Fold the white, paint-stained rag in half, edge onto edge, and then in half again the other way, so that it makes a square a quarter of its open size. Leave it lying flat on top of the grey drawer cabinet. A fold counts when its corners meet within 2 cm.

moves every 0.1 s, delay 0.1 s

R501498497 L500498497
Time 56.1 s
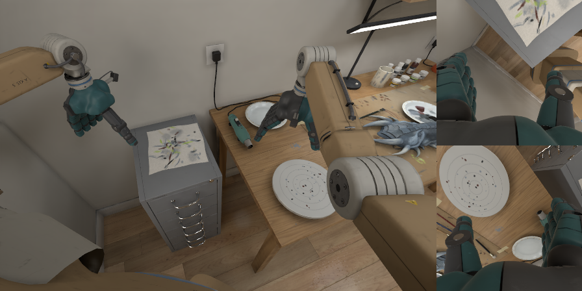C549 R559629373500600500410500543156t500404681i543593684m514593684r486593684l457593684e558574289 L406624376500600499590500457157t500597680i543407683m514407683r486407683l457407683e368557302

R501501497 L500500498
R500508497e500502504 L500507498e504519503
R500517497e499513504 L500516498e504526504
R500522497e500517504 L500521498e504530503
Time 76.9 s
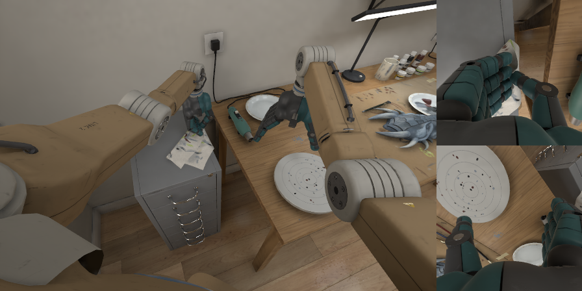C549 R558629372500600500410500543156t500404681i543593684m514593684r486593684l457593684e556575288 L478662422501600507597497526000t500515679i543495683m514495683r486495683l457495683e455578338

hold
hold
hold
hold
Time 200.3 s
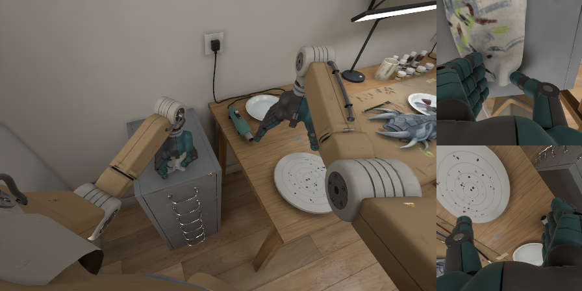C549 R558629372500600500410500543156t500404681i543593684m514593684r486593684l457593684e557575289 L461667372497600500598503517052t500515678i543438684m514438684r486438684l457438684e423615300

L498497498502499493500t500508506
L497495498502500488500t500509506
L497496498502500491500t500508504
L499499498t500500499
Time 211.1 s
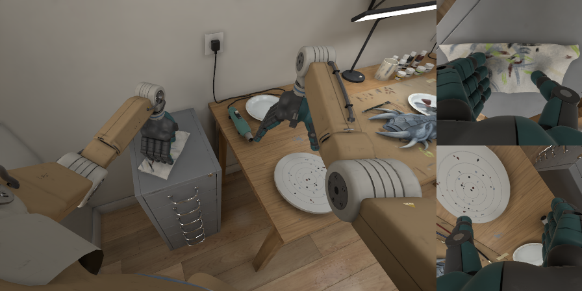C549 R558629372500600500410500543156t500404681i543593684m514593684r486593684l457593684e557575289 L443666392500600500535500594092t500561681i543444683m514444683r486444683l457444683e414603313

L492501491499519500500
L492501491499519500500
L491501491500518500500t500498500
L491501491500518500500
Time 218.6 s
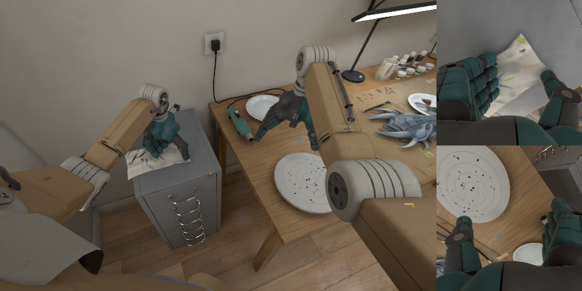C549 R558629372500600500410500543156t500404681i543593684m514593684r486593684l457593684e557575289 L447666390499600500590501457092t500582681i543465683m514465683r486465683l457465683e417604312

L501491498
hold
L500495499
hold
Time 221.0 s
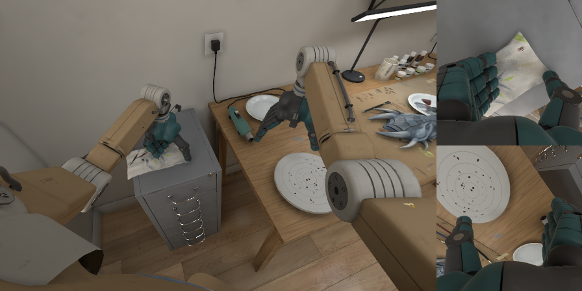C549 R558629372500600500410500543156t500404681i543593684m514593684r486593684l457593684e557575289 L448666390498600501590502457097t500586680i543464684m514464684r486464684l457464684e418605312

hold
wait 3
L499491498
L499480499
L496475501
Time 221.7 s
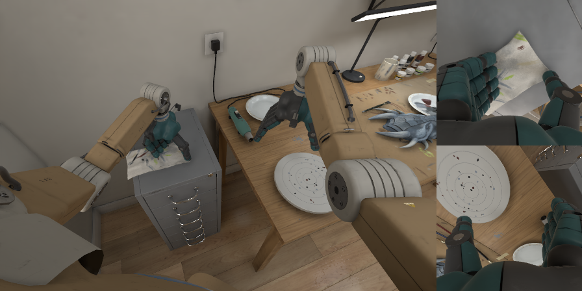C549 R558629372500600500410500543156t500404681i543593684m514593684r486593684l457593684e557575289 L447663390498600501590502457097t500586680i543464684m514464684r486464684l457464684e417604312

L493477501
L501498498
hold
L503504497
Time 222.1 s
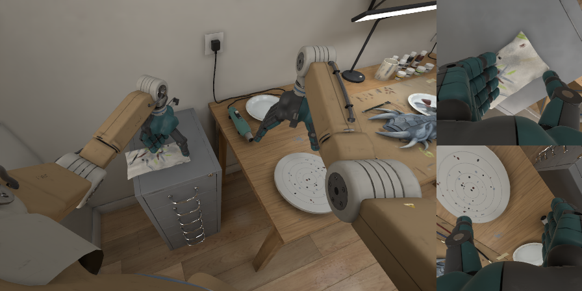C549 R558629372500600500410500543156t500404681i543593684m514593684r486593684l457593684e557575289 L447660390498600501590503457097t500586680i543464684m514464684r486464684l457464684e416603313

hold
hold
L498496497500494500500t500498500i500493500m500493500r500493500l500493500
L496493496500486499500t500493500
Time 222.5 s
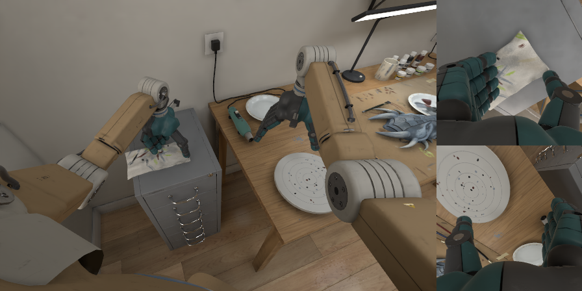C549 R558629372500600500410500543156t500404681i543593684m514593684r486593684l457593684e557575289 L447660390497600501592503460098t500586680i543463684m514463684r486463684l457463684e416603313

L494491494500480499500t500487500
L492491493500477500500t500488500
L490495492500475499500t500488500
L488500492500475499500t500488500
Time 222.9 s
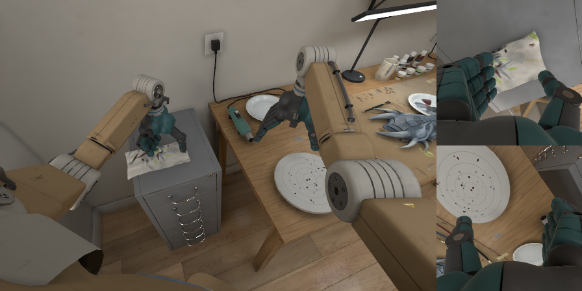C549 R558629372500600500410500543156t500404681i543593684m514593684r486593684l457593684e557575289 L443657388498600500600502493091t500574680i543458683m514458683r486458683l457458683e411602311

L487504491500475499500t500488500
L487506491500476499500t500488500
L490511492500481500500t500488500
L494515494500488500500t500488500
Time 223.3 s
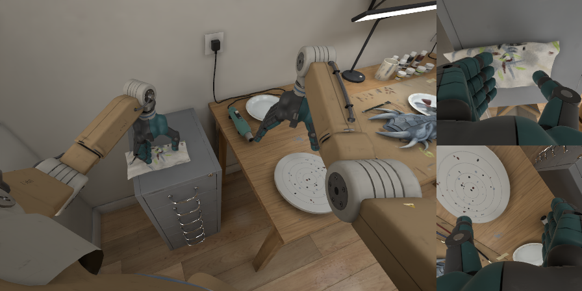C549 R558629372500600500410500543156t500404681i543593684m514593684r486593684l457593684e557575289 L438661385499600500596501528078t500561680i543458683m514458683r486458683l457458683e406602308

R501498497 L498513497500494500500t500488500
L499508498t500488500
L500503499t500498500i500502500m500502500r500502500l500502500
Lt500492499i500507499m500507499r500507499l500507499
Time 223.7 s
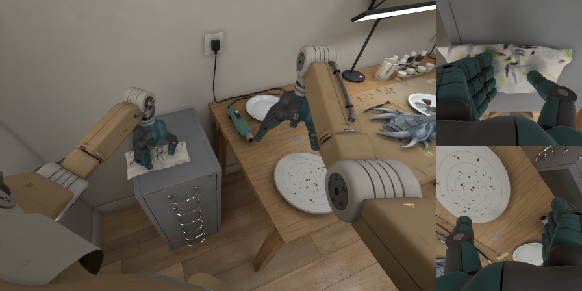C549 R558629372500600500410500543156t500404681i543593684m514593684r486593684l457593684e557575289 L437666384500600500594500533067t500551680i543458683m514458683r486458683l457458683e406603307

L500499498t500496500i500499500m500499500r500499500l500499500
Lt500499500i500500501m500500501r500500501l500500501
Lt500493499i500503500m500503500r500503500l500503500
Lt500489498i500506499m500506499r500506499l500506499
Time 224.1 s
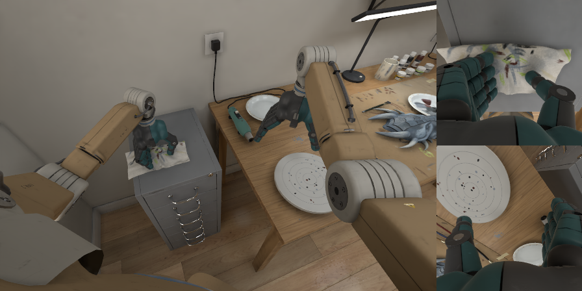C549 R558629372500600500410500543156t500404681i543593684m514593684r486593684l457593684e557575289 L437666384500600500594500533062t500548680i543460684m514460684r486460684l457460684e406603307

L500500499t500491499
Lt500495500i500504500m500504500r500504500l500504500
L500500498
L500500498t500500501
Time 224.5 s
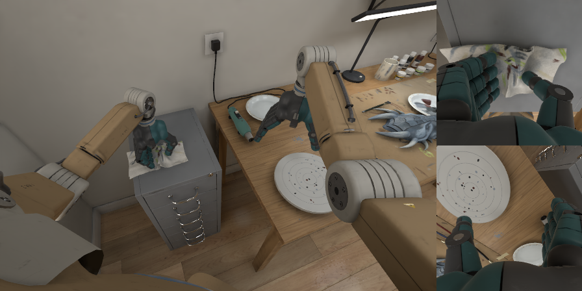C549 R558629372500600500410500543156t500404681i543593684m514593684r486593684l457593684e557575289 L437666384500600500594500533049t500541679i543466683m514466683r486466683l457466683e407604307

hold
Li500501500m500501500r500501500l500501500
hold
Lt500501500
L498500497t500503500i500498500m500498500r500498500l500498500
L495500496t500509501i500489501m500489501r500489501l500489501
L493500496t500514501i500482501m500482501r500482501l500482501
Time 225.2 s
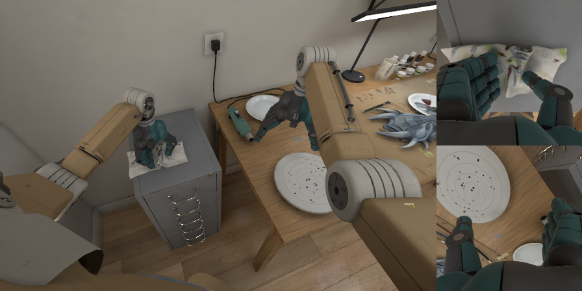C549 R558629372500600500410500543156t500404681i543593684m514593684r486593684l457593684e557575289 L436666384500600500594500533054t500543680i543464683m514464683r486464683l457464683e406603306

L492500495t500514500i500482500m500482500r500482500l500482500
L494501496t500513500i500485499m500486499l500485499
L496501497t500511500m500494499l500490499
L498500497t500509500i500497500m500498500l500493499
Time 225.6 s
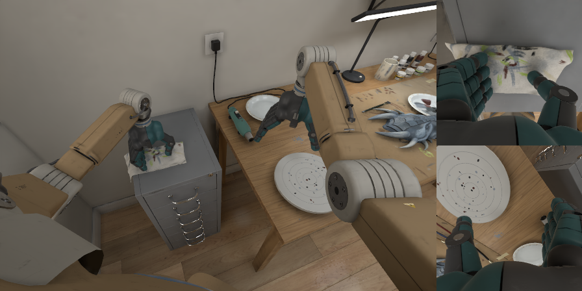C549 R558629372500600500410500543156t500404681i543593684m514593684r486593684l457593684e557575289 L434666383500600500594500533084t500555680i543446683m514446683r486446683l457446683e403603306

hold
Lt500506500i500501500l500496500
hold
Lt500503500
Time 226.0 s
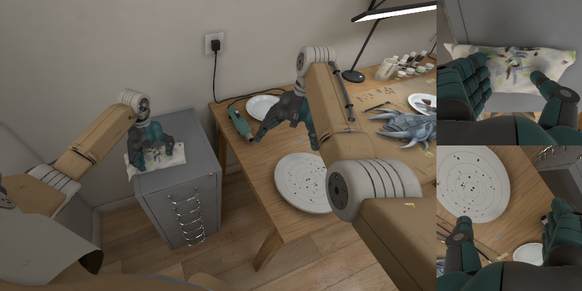C549 R558629372500600500410500543156t500404681i543593684m514593684r486593684l457593684e557575289 L433666383500600500594500533088t500559680i543445683m514445683r486445683l457445683e403603305

Lt500496500i500502500m500502500r500502500l500501500
Lt500492500i500503500m500503500r500503500l500503500
Lt500488500i500505500m500505500r500505500l500505500
hold
Li500504500m500504500r500504500l500504500
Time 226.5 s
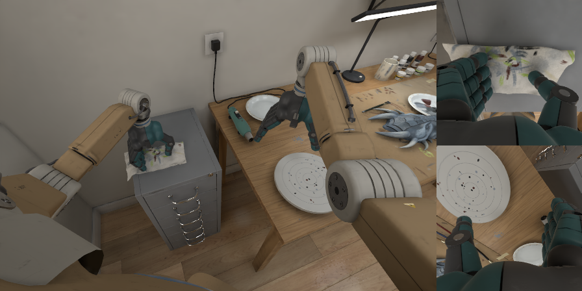C549 R558629372500600500410500543156t500404681i543593684m514593684r486593684l457593684e557575289 L434666383500600500594500533076t500551680i543450683m514450683r486450683l457450683e403603305

L499500498t500494500i500504500m500504500r500504500l500504500
Lt500496500i500504500m500504500r500504500l500504500
Lt500498500
Li500503500m500503500r500503500l500503500
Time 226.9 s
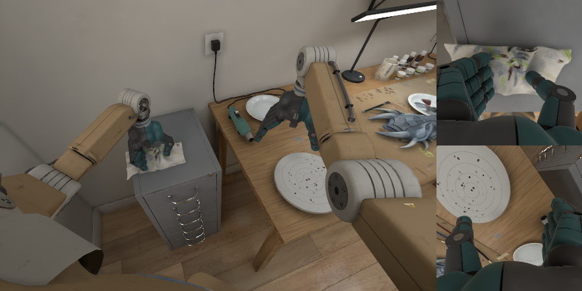C549 R558629372500600500410500543156t500404681i543593684m514593684r486593684l457593684e557575289 L433666383500600500594500533070t500548680i543453683m514453683r486453683l457453683e403603305

hold
hold
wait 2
L500500498500498500500
L500500498500496500500
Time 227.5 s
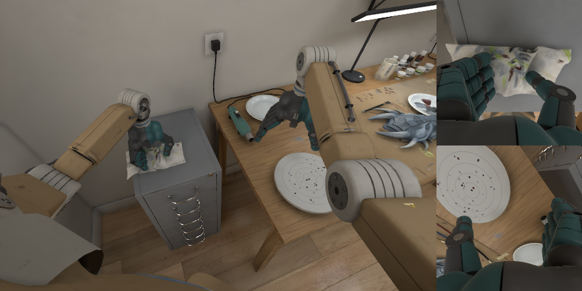C549 R558629372500600500410500543156t500404681i543593684m514593684r486593684l457593684e557575289 L433666383500600500594500534069t500548680i543454683m514454683r486454683l457454683e403602305

L500500498500496501500
L500500498500496501500
L500500498500497500500
L499500499500498500500
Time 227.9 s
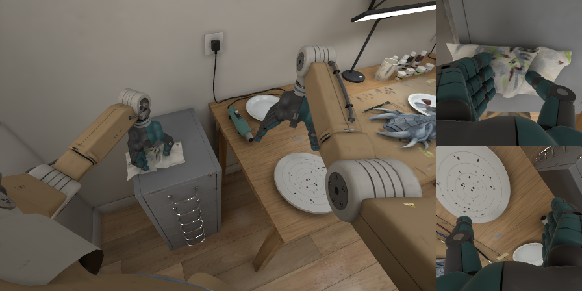C549 R558629372500600500410500543156t500404681i543593684m514593684r486593684l457593684e557575289 L433666383500600500592500539068t500548680i543455683m514455683r486455683l457455683e403603305

hold
L500500498
hold
L500494498
L500482497
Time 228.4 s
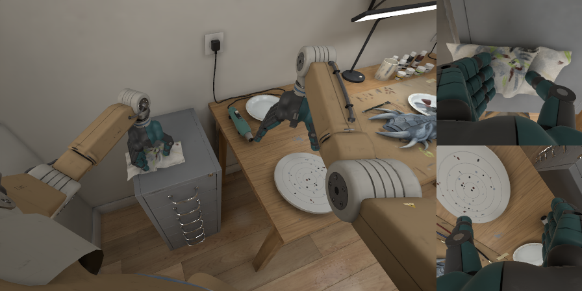C549 R558629372500600500410500543156t500404681i543593684m514593684r486593684l457593684e557575289 L433666383500600500592500540068t500548680i543455683m514455683r486455683l457455683e403602305

L500478497
Lt500506500i500495500m500495500r500495500l500495500
L500496498t500509500i500492500m500492500r500492500l500492500
hold
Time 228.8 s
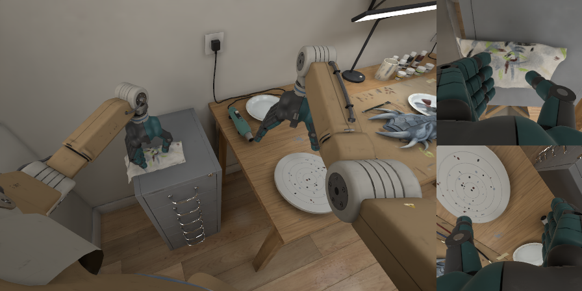C549 R558629372500600500410500543156t500404681i543593684m514593684r486593684l457593684e557575289 L433660382500600500592500540075t500551680i543451683m514451683r486451683l457451683e401601306

hold
L493492497502501497500t500495500i500504500m500504500r500504500l500504500
L486486493504501492500t500495500
L479487490505501488500i500505500m500505500r500505500l500505500
